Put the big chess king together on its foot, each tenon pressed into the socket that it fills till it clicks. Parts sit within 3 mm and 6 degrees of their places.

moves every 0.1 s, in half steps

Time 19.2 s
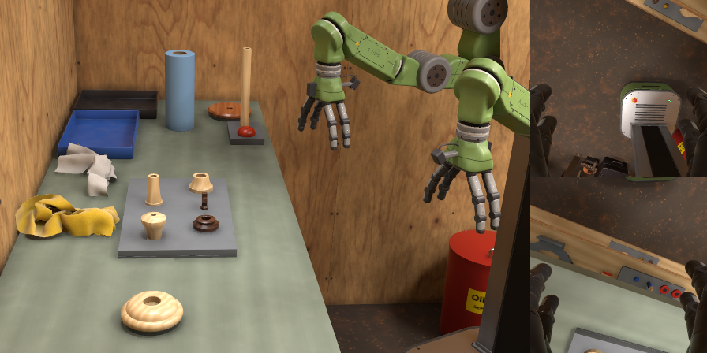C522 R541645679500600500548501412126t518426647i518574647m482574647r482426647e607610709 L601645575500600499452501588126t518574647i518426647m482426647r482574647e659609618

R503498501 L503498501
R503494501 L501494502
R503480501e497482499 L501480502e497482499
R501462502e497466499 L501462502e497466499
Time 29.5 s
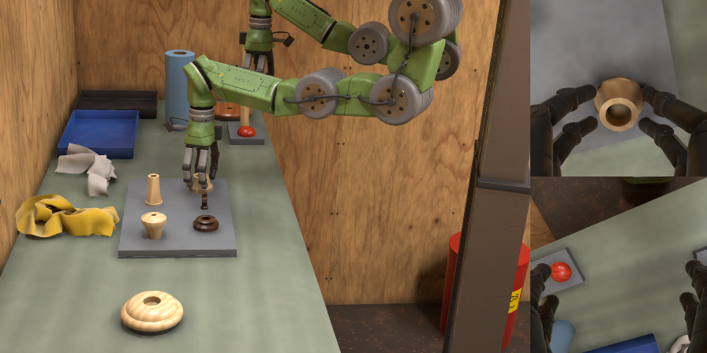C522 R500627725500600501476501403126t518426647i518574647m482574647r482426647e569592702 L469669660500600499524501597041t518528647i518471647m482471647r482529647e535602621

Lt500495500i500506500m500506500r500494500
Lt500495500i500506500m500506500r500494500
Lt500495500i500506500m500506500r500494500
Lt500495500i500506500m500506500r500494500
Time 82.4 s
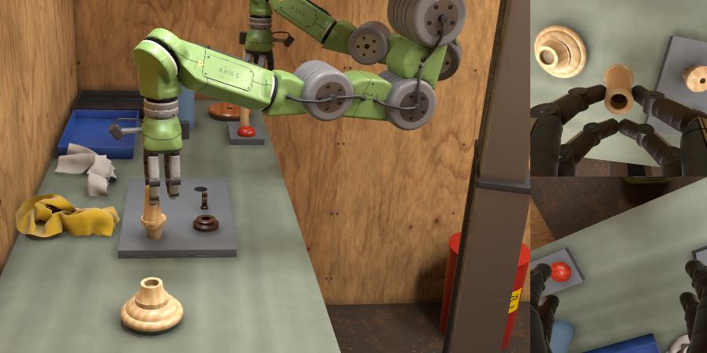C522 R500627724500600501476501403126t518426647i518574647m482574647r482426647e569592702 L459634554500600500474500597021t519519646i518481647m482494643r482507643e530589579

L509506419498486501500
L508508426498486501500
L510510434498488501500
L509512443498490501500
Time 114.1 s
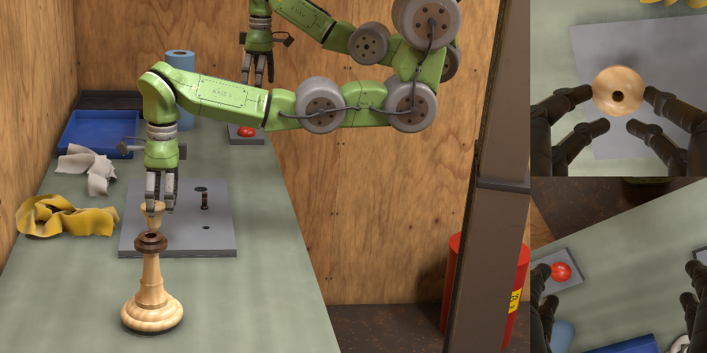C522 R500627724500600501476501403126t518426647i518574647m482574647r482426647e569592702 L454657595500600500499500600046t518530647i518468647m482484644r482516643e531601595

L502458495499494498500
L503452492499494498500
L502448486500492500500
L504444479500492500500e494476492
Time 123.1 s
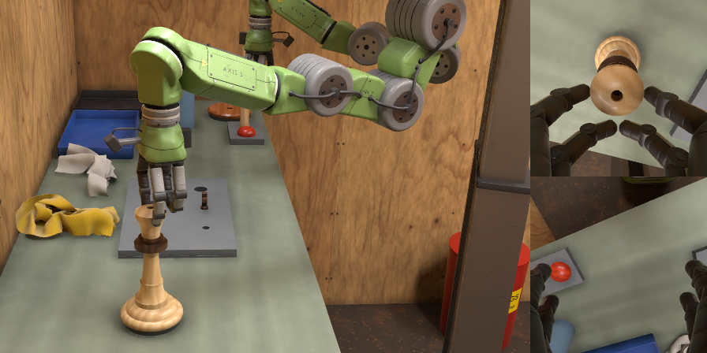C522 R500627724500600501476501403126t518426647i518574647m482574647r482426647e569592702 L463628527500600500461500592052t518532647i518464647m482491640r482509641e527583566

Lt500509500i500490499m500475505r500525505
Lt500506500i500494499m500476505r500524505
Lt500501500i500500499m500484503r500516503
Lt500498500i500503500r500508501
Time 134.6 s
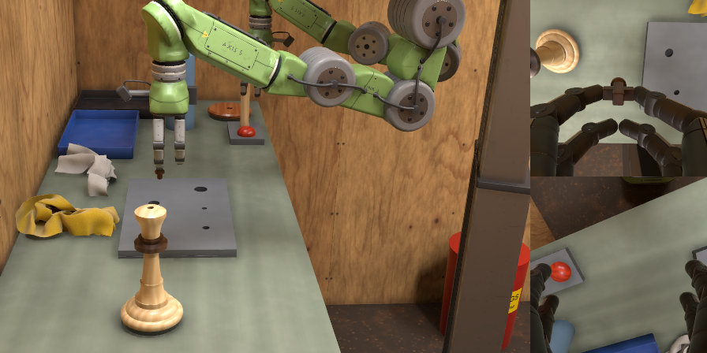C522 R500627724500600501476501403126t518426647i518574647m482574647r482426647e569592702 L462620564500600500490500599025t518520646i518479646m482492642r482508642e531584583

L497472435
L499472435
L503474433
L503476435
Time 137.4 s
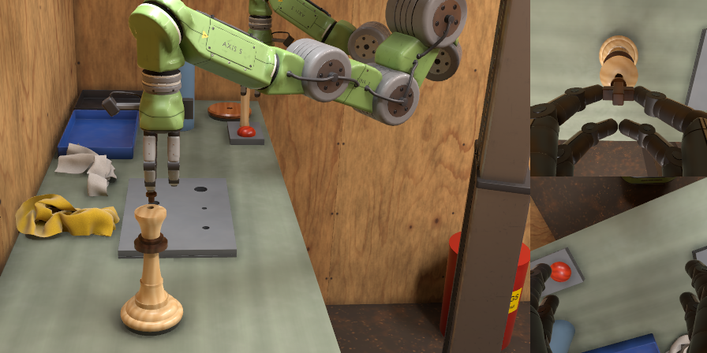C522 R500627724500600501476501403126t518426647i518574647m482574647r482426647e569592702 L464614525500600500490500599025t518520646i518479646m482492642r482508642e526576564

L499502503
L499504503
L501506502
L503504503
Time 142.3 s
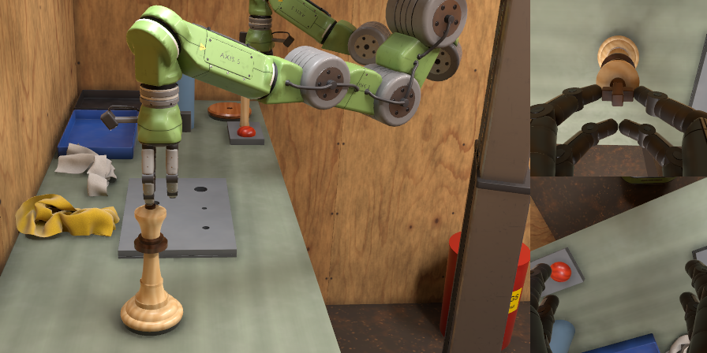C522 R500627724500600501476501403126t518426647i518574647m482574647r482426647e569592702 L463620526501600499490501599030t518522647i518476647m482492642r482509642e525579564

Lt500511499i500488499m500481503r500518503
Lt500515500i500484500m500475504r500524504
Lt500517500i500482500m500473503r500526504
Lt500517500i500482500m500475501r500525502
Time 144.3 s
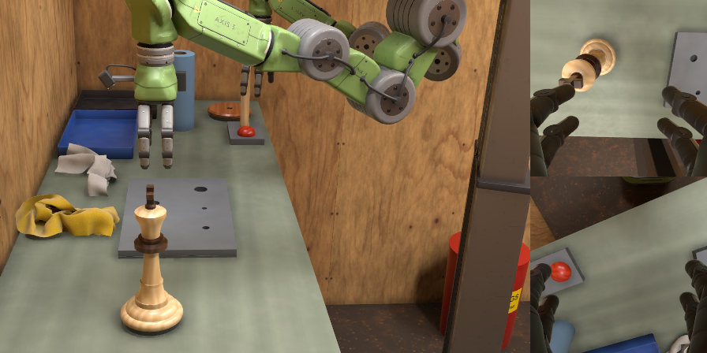C522 R500627724500600501476501403126t518426647i518574647m482574647r482426647e569592702 L459608543501600499490501599085t519550647i518449647m482450647r482550647e526569572

L494504569e497516532
L494506569e496514530
L494504564e498506529
L494506560e498504525
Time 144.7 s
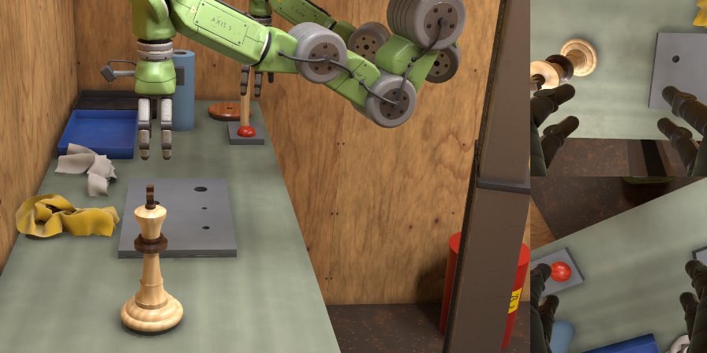C522 R500627724500600501476501403126t518426647i518574647m482574647r482426647e569592702 L457609556501600499490501599085t519550647i518449647m482450647r482550647e526571578

L495504553e497502523
L497506543e497504519
L498504534e498502514
L499502527e497502512
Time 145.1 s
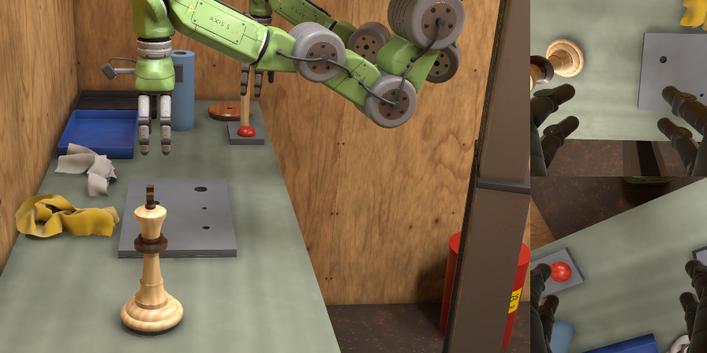C522 R500627724500600501476501403126t518426647i518574647m482574647r482426647e569592702 L456610565501600499490501599085t519550647i518449647m482450647r482550647e526572582

L500500520
L501500513
hold
hold
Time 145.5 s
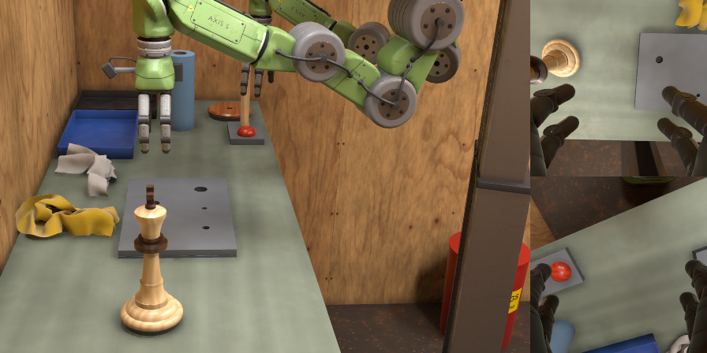C522 R500627724500600501476501403126t518426647i518574647m482574647r482426647e569592702 L455611567501600499490501599085t519550647i518449647m482450647r482550647e526572583

hold
hold
hold
hold
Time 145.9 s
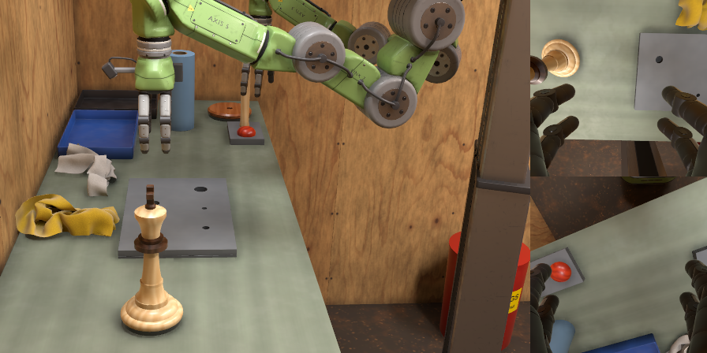C522 R500627724500600501476501403126t518426647i518574647m482574647r482426647e569592702 L455611567501600499490501599085t519550647i518449647m482450647r482550647e526572583

L502498499
hold
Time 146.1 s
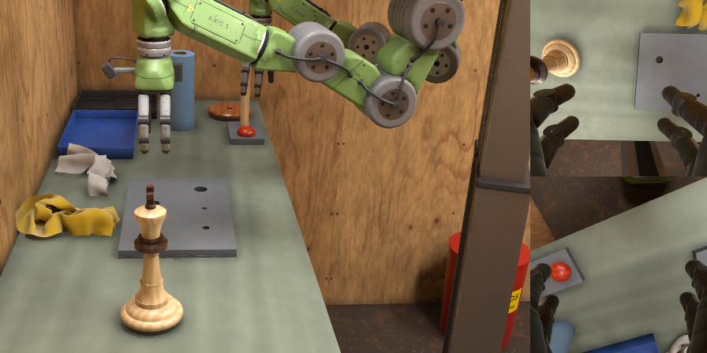C522 R500627724500600501476501403126t518426647i518574647m482574647r482426647e569592702 L455611566501600499490501599085t519550647i518449647m482450647r482550647e526572583

hold
hold
hold
hold
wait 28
done
